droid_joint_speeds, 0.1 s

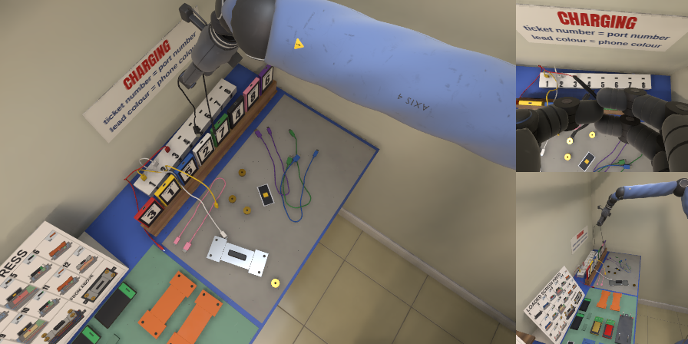R joints 8 138 -43 77 -39 37 -136, 456 -1100 1267, 32 -35 -88, -73 -69 0, 0, tips 0 -10 159, 15 4 160, -15 3 161. Torso joints 597. Base. Camera 428 -609 1880, -8 -35 -94, -98 19 1

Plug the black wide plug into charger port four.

[-0.18, 0.13, 0.06, -0.32, -0.04, 0.36, -0.06, 1.00, 0.000, 0.000, 0.000, 0.000, 0.000, 0.000, 0.000, 0.000, 0.000, -0.001, 0.000, 0.000, 0.00]
